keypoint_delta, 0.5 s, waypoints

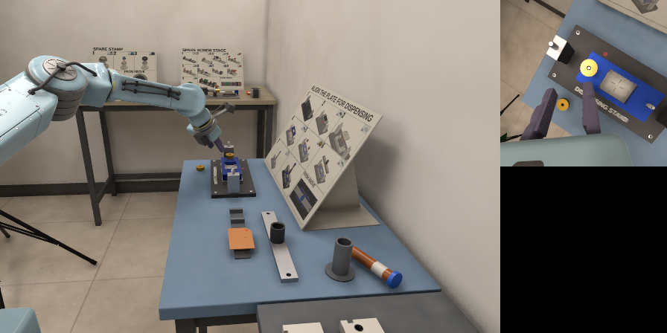R -84 351 982, 38 82 43, 75 0 -66, 38. Camera 436, 1 39 92, 100 -2 0

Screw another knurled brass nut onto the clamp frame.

R467518508449526467462526483
